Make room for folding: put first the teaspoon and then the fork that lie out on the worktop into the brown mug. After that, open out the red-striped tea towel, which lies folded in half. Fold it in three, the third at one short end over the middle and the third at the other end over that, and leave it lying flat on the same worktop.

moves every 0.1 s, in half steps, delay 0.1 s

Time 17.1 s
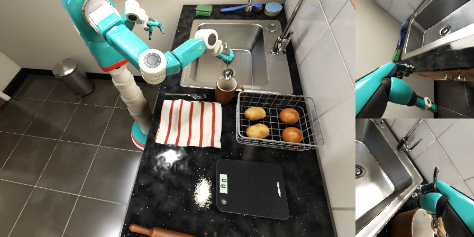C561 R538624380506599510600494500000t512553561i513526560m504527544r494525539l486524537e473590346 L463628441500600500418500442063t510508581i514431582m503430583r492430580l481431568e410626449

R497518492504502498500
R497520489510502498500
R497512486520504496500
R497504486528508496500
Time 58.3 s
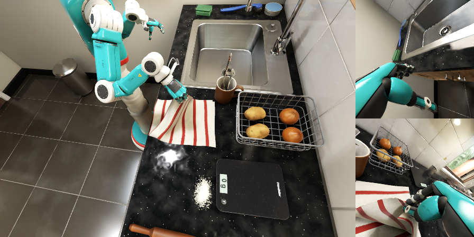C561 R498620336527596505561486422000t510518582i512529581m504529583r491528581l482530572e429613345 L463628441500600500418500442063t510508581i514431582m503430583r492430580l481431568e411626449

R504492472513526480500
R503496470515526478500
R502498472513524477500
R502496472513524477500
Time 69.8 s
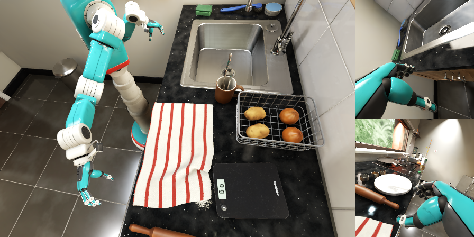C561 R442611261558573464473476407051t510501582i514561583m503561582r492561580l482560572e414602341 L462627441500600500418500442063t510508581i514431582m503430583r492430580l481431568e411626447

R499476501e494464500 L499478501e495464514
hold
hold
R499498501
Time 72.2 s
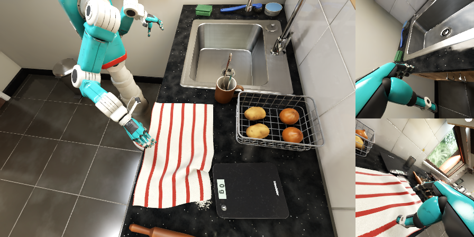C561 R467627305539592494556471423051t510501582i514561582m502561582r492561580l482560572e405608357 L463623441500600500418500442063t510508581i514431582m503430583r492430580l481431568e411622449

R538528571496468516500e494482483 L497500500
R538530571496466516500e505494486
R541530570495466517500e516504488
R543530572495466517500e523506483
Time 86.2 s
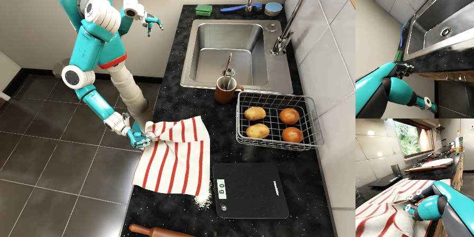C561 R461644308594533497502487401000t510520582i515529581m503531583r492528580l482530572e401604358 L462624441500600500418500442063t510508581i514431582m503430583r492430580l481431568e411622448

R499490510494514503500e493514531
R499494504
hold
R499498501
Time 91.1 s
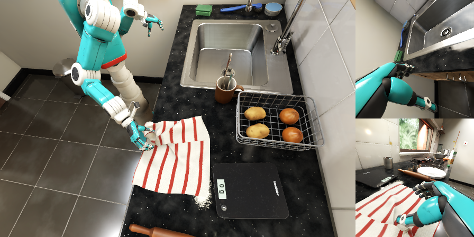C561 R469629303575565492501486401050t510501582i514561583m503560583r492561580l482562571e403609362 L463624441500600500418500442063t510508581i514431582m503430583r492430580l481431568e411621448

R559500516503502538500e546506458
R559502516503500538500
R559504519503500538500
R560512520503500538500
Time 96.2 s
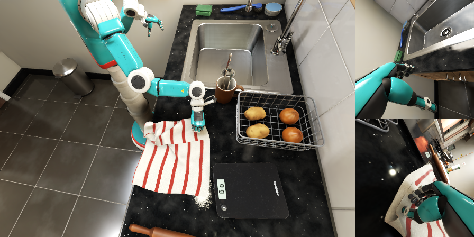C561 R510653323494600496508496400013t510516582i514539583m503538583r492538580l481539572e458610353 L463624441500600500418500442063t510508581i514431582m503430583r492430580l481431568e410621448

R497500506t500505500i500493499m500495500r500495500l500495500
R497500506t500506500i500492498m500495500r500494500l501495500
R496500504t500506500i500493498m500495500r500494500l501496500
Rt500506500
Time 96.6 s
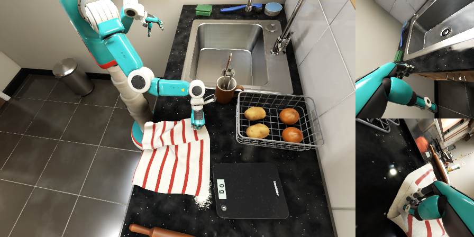C561 R510653324494600496508496400000t509522582i514531582m502531583r491531581l481532572e457610353 L463624441500600500418500442063t510508581i514431582m503430583r492430580l481431568e410621448

Rt500506500i500498499
Rt500507499
Rt500508499
Rt501509498
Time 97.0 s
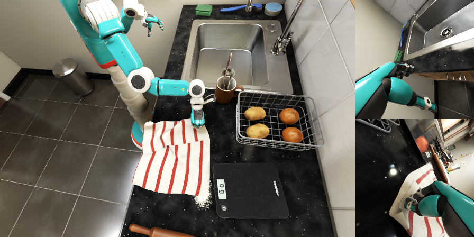C561 R509653324494600496508496400000t509525583i514530582m502529583r492528581l482530572e457610353 L463624441500600500418500442063t510508581i514431582m503430583r492430580l481431568e410621448

hold
hold
R499492499500500497500e501494493
R501484499500500494500
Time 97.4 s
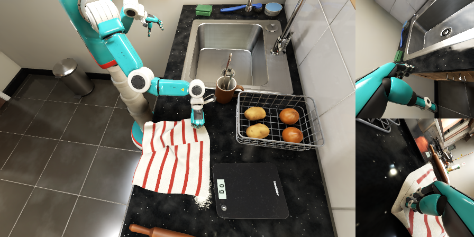C561 R509653324494600496508496400000t509527583i515531582m502530584r492528581l482530572e457610352 L463624441500600500418500442063t510508581i514431582m503430583r492430580l481431568e410621448

R503474497499502486500
R504468496498502479500i499499499m501497498
R508468494497504470500t501512496i499496499m501495498
R512472492497504468500
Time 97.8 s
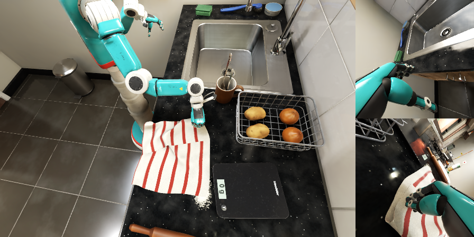C561 R511648323505600495506495400000t510527583i514532582m502530584r492528581l482530572e454610351 L463624441500600500418500442063t510508581i514431582m503430583r492430580l481431568e410621449

R514474491497504465500t501507497i499497499m500501498r500504500l500503500
R514478491497502465500t501504498i499498499m500502498
R510482493497502473500t500502499m500502499
R506488497498502482500t501505498i499496498m500499499
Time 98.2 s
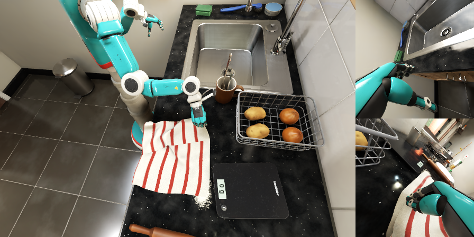C561 R515643321529595493502492400000t510529582i514534583m502532582r492531580l482533572e451612351 L463624441500600500418500442063t510508581i514431582m503430583r492430580l481431568e410621449

Rt501506498
hold
R497498500501500499500i500496499
hold
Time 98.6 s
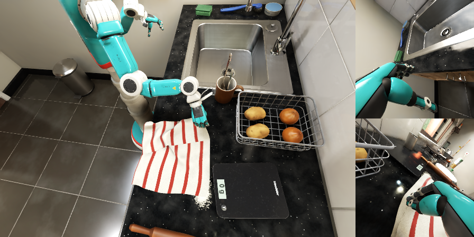C561 R516642321534594492501491400000t509529582i514534583m502532582r492532581l482533572e451612351 L463624441500600500418500442063t510508581i514431582m503430583r492430580l481431568e410621449

hold
R497500500500500503500t501502499i499498499m501502500r500503500l499503501
R494502500500500506500t500489502i500510502m500512502r499513502l497512502
R493504499500498508500t500475501i501524501m500526501r499525501l498523500
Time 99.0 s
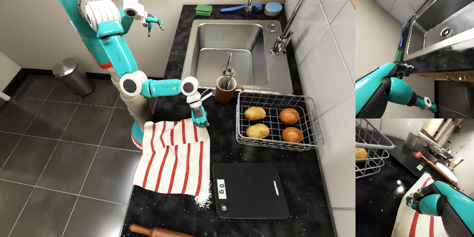C561 R516642321533594493501492400000t509529582i514534583m502533583r492533581l481535573e451612351 L463624441500600500418500442063t510508581i514431582m503430583r492430580l481431568e410621449

R491506498501498514500t501471500i500527499m500525500r500525500l500526497
R490508496502498518500
R487510496504498520500i499510498m501510499r501509498l502508498
R487512496504498520500t500496499r501505499l502502499
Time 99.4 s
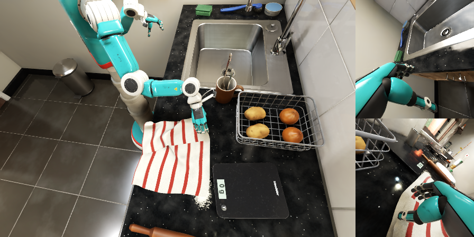C561 R515644320525597494503493400045t510503583i514559583m502558583r491559581l480560571e452611350 L463624441500600500418500442063t510508581i514431582m503430583r492430580l481431568e410621449

R487512496502498521500l501501500
R487510496502498521500l500501499
R487510496502498518500
R490510496502496518500
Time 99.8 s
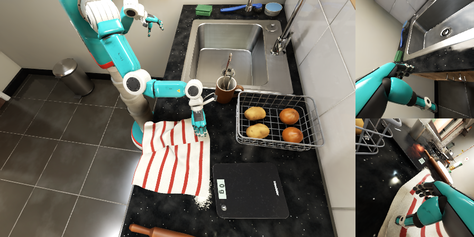C561 R512647319508600496506496400054t510499582i514563583m503563583r492563580l482562571e455609350 L463624441500600500418500442063t510508581i514431582m503430583r492430580l481431568e410621449

R490508496502498515500l500502499
R491504498502498513500
R492504500
R494500500500500503500
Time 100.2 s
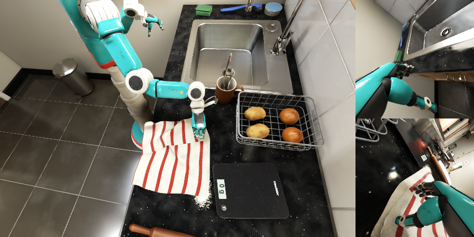C561 R511649318498600498508498400054t510499582i514563583m503563583r492563580l482562571e457608350 L463624441500600500418500442063t510508581i514431582m503430583r492430580l481431568e410621449

hold
hold
hold
R497504503
R496510504
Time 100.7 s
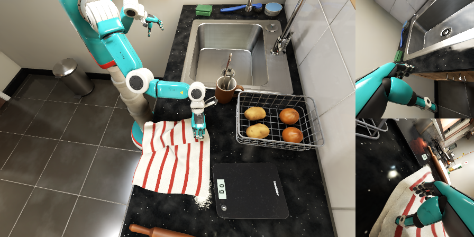C561 R510649318497600498508498400054t510499582i514563583m503563583r492563580l482562571e457608350 L463624441500600500418500442063t510508581i514431582m503430583r492430580l481431568e410621449

R496514504
R497516503
R497512503
R496508502
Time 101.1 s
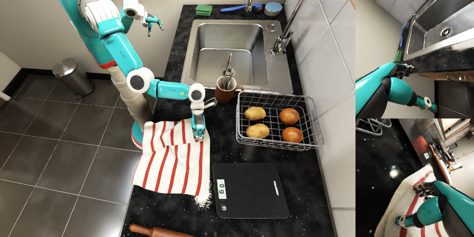C561 R510652319497600498508498400054t510499582i514563583m503563583r492563580l482562571e458609351 L463624441500600500418500442063t510508581i514431582m503430583r492430580l481431568e410621449

hold
hold
hold
Rt500506500i500495500m500496499r500496500l500495501
hold
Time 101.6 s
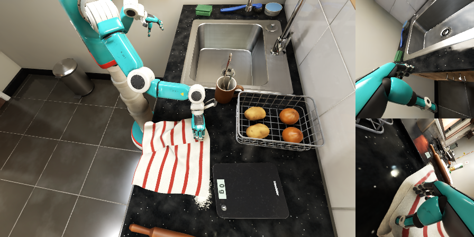C561 R510653319497600498508498400054t510499582i514563583m503563583r492563580l482562571e458609351 L463624441500600500418500442063t510508581i514431582m503430583r492430580l481431568e410621448

Ri500495500m500495500r500496500
Rt500507500i500495500m500495500r500496500l499498499
R497500500t500507500i500495500m500495500r500496500
Ri500495500m500495500r500495500
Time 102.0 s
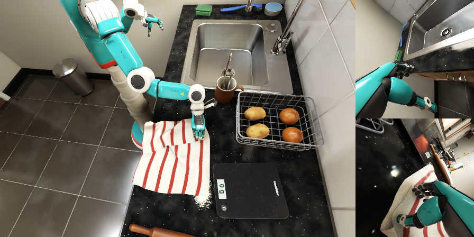C561 R510653319497600498508498400044t510503582i514557583m503557582r492558580l482554573e458609351 L463624441500600500418500442063t510508581i514431582m503430583r492430580l481431568e410621448

Rt500507500i500495500m500495500r500495500l500497500
Ri500495500m500495500r500495500l500494500
Ri500495500m500495500r500495500
Rt501506500i500495500m500496500r500495500l500496500
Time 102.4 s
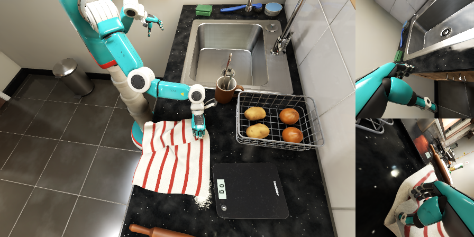C561 R510653319497600498508498400037t509506582i514553583m503551582r492553580l482552572e458609351 L463624441500600500418500442063t510508581i514431582m503430583r492430580l481431568e410621448

Ri500495500m500496500r500495500l500495500
Rt501506500i500495500m499496500r500495500l500495500
Rt500501500i500495500m499496500r500495500l500495500
Ri500495500m500496500r500494500l500495500
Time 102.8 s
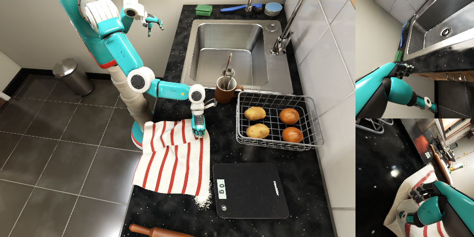C561 R510653319497600498508498400029t510508582i514549583m503546582r492546581l482544572e458609351 L463624441500600500418500442063t510508581i514431582m503430583r492430580l481431568e410621448

Ri500494500m500495500r500494500l500495500
Ri500494499m500495500r500494500l500495500
Ri500493499m500495500r500494500l500495500
Ri500492499m500495500r500494500l500495500
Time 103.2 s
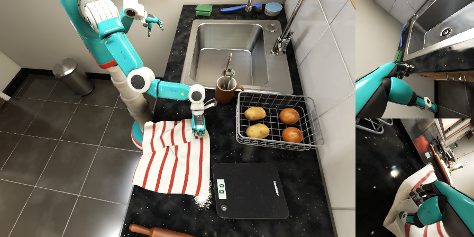C561 R510653319497600498508498400026t509507582i514546583m502541583r492540581l482539572e458609351 L463624441500600500418500442063t510508581i514431582m503430583r492430580l481431568e410621448

Ri500495500m500495500r500494500l500495500
Ri500495500m500495500r500494499l501495500
Ri500494500m500495500r500494499l501495500
Ri500493499m500495500
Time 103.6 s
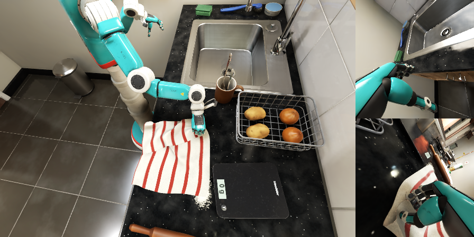C561 R510653319497600498508498400020t509507582i514541583m502534583r492532580l482533572e458609351 L463624441500600500418500442063t510508581i514431582m503430583r492430580l481431568e410621449

Ri500492499m500495500
Ri500492499m500496500
Ri500493498
Rt501506500
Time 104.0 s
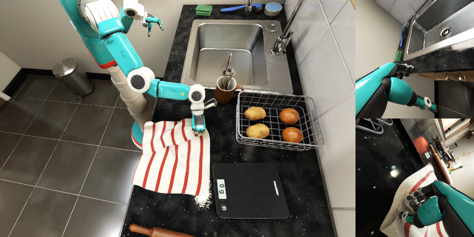C561 R510653319497600497508498400014t509507582i514534583m502529583r492529580l482530572e458609351 L463624441500600500418500442063t510508581i514431582m503430583r492430580l481431568e410621448

Rt501512499i499497499m501498499
Rt501516498i500498499m501497498
Ri500498499
Rt501510499m500498499
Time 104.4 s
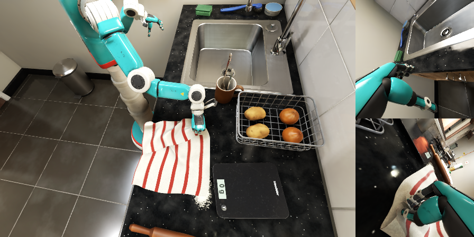C561 R510653319497600498508498400002t509516581i514528581m503527582r492529580l482530572e458609351 L463624441500600500418500442063t510508581i514431582m503430583r492430580l481431568e410621448

Rt501510499i499497499
hold
Rt501510498i499496498
hold
R497498500
R497490500500500497500
R500480500500500492500
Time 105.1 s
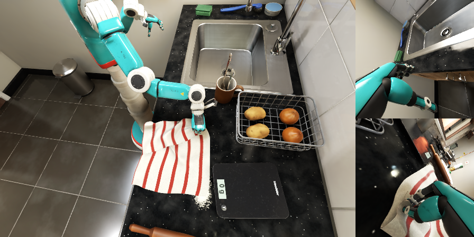C561 R511653319497600498508498400001t509518582i513528581m503528583r492529580l482530572e458609351 L463624441500600500418500442063t510508581i514431582m503430583r492430580l481431568e410621448

R501470501497502486500
R504466501495504479500
R508468500496504472500
R510472498497502468500e481504494
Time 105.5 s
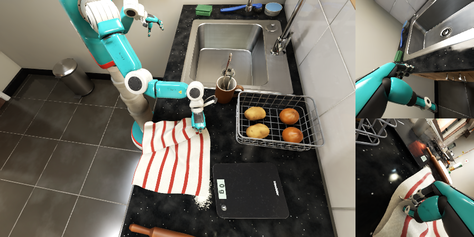C561 R512647319509599496506495400001t509518582i513528581m503528583r492529580l482530572e454610350 L463624441500600500418500442063t510508581i514431582m503430583r492430580l481431568e410621449

R511474497496504466500e483506495
R510480498496504469500e487506499
R507486501496502478500
R503490500498500487500
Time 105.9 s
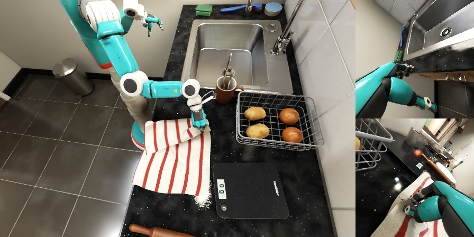C561 R515643318531595493502492400001t509518582i513528581m503528583r492529580l482530572e451611350 L463623441500600500418500442063t510508581i514431582m503430583r492430580l481431568e410622449

R500494500500500494500
hold
hold
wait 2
R496498496500502497500
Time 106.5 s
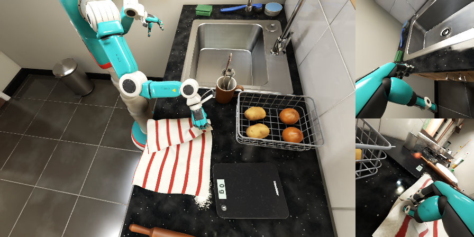C561 R516642318535594493501492400001t509518582i513528581m503528583r492529580l482530572e451611350 L463624441500600500418500442063t510508581i514431582m503430583r492430580l481431568e410622449

R495498487498502496500
R496498475498502493500
R496498463498502490500
R495500455498504487500
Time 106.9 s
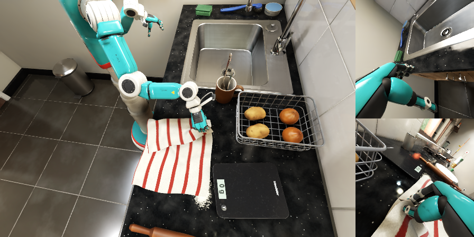C561 R516642313539592491499491400001t509518582i513528581m503528583r492529580l482530572e450610349 L463624441500600500418500442063t510508581i514431582m503430583r492430580l481431568e410622449

R495500452498504485500
R495498452498504485500
R495498458498504487500
R496498472497502492500
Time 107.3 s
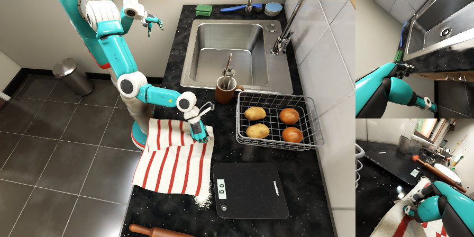C561 R516642304547588489496490401001t509518582i513528581m503528583r492529580l482530572e450609347 L463624441500600500418500442063t510508581i514431582m503430583r492430580l481431568e410622449

R496498483497502494500
R497498492
hold
hold
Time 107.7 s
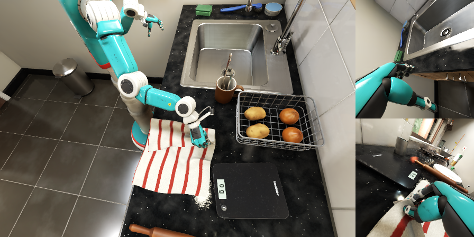C561 R516642301550586488494489401001t509518582i513528581m503528583r492529580l482530572e451608347 L463624441500600500418500442063t510508581i514431582m503430583r492430580l481431568e410622449

hold
R496496502501500499500t501506498i500499499m500500499r499503501l499503501
Rt501497500i501512503m499513502r498515503l496511502
Rt501487501i501524503m499526502r498527502l497524501
R497498500t500483501i500529501m500530500r499528500l500527498
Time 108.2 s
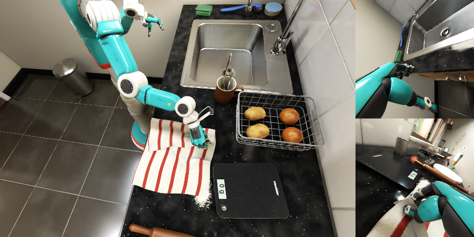C561 R516642301550586488494489401014t510515582i514539584m502540585r490542583l479540574e451608347 L463624441500600500418500442063t510508581i514431582m503430583r492430580l481431568e410622449

Rm500520498r501516498
Ri499512498m500510497r502508498l502510497
Rm500504499r502504499l502503499
Ri500502500
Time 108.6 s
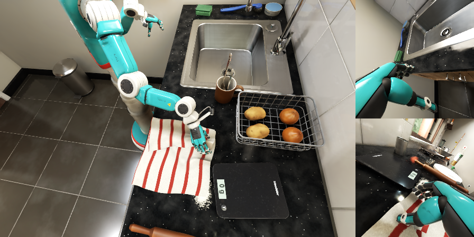C561 R516642301550586488494490401049t509502583i514560583m502560582r492559581l481560571e451608347 L463624441500600500418500442063t510508581i514431582m503430583r492430580l481431568e410622449

hold
R494498500l500501500
R491496498
R490494496l500501500
R487494496l500501500
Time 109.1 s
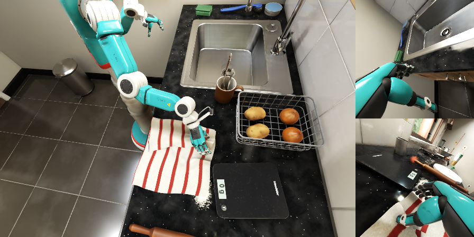C561 R516642300550586488494490401050t509501582i514561583m502561583r492561581l482561571e451608347 L463624441500600500418500442063t510508581i514431582m503430583r492430580l481431568e410622449

R486494495
R484492494
R484492494
R483488495
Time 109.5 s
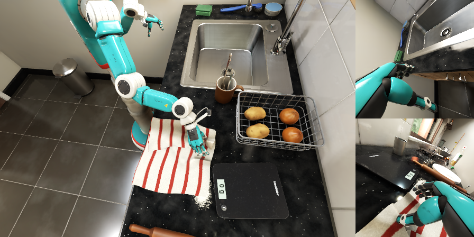C561 R513640299550586488494490401050t509501582i514561583m502561583r492561581l482562571e448608346 L463624441500600500418500442063t510508581i514431582m503430583r492430580l481431568e410622449

R484480496
R483470498
R483458501
R483452504
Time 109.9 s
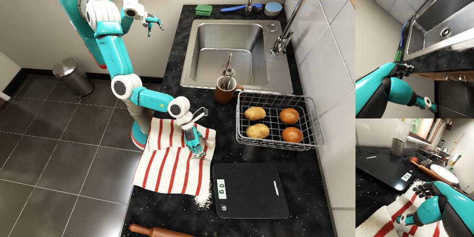C561 R510636298550586488494489401050t509501582i514561583m502561583r492561581l482562571e445608344 L463624441500600500418500442063t510508581i514431582m503430583r492430580l481431568e410622449

R485452505
R487460505e490488488
R490472502
R493484502
